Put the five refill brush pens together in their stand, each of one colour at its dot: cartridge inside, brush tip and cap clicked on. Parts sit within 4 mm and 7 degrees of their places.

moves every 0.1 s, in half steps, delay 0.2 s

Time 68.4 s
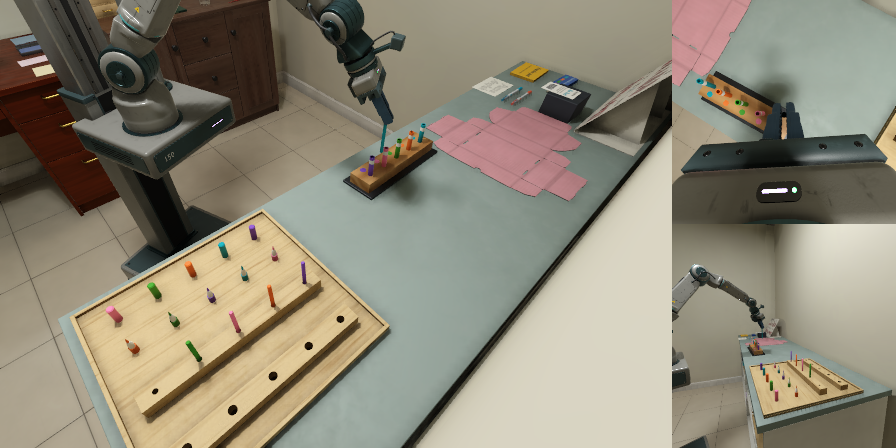C547 R537612432547588496481506402006e430525471

R568500595501482499500
R566498594500484500500
R564500591500486500500
R564504591500488500500e541552536
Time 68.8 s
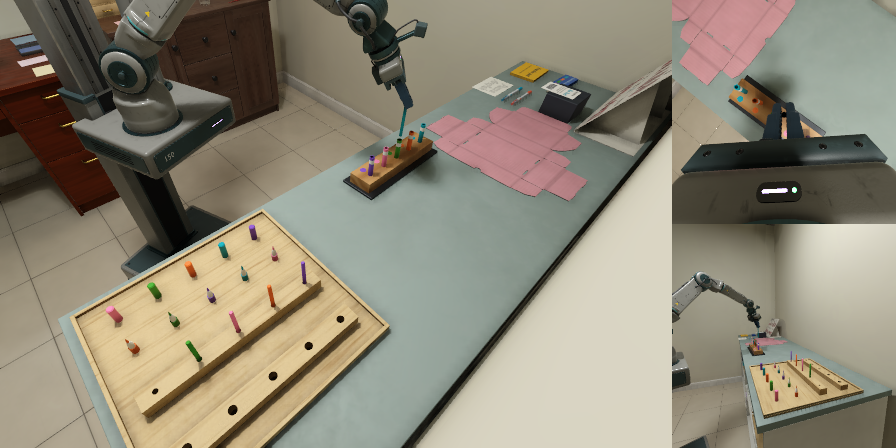C547 R552612452548588501493506400006e438533477

R564508585501490499500e544560536
R556512576e538558530
R544512560e530550521
R526510538499500499500e521536514
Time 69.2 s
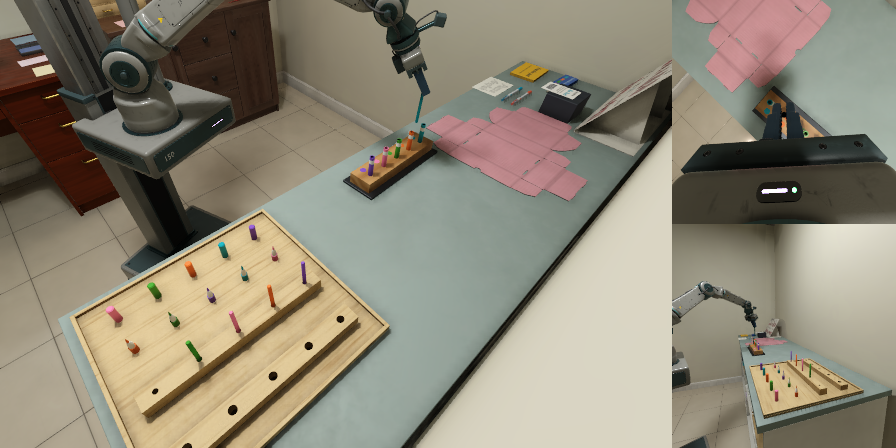C547 R565614469548588505498506400006e447545484

R516512523
R507508510
hold
hold
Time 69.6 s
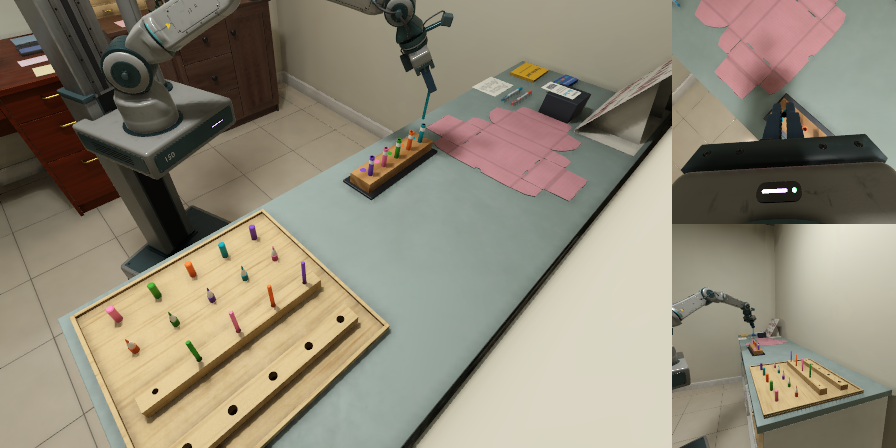C547 R568616474548588504498506400006e450550486

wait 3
R503512500
R507524502
R508528500
R504522499
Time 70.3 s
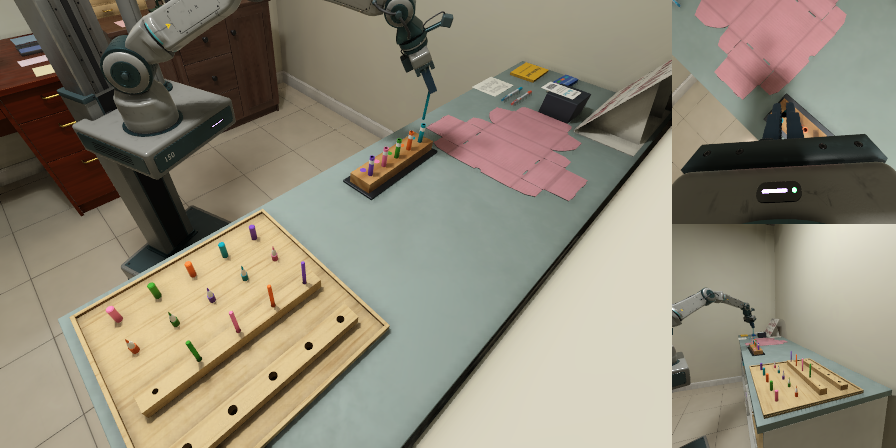C547 R568617474548588504498506400006e451552486

R499512499
hold
hold
hold
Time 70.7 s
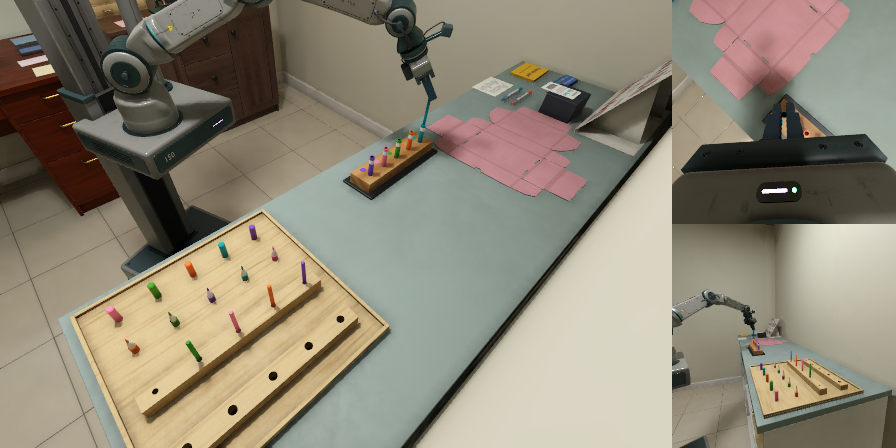C547 R569621473548588504498506400006e451553486

R500518500
R500538500
R500556500
R499562501
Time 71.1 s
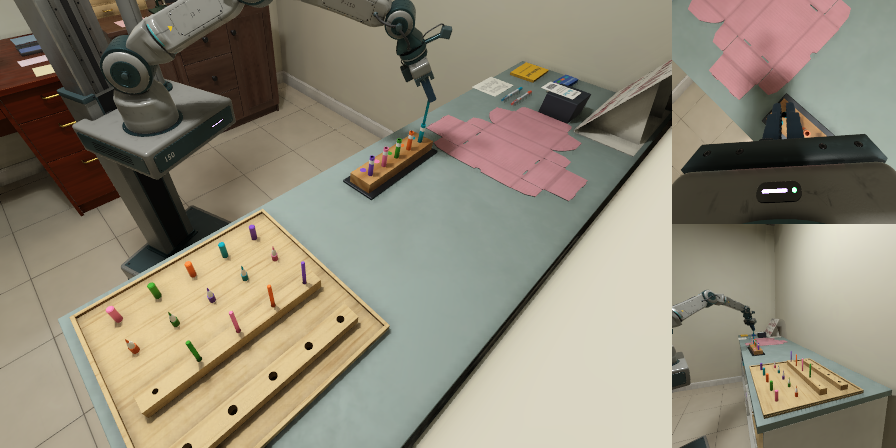C547 R569625474548588504498506400006e452554486

R496560501
R497552503
R499536501
R499524499
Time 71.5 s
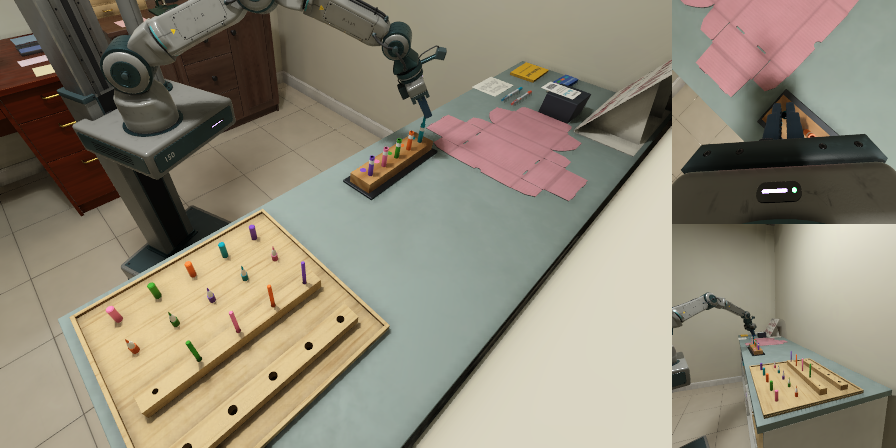C547 R569637474548588504498506400006e454558486

R500512497
R500504497500500500516
hold
R500498500
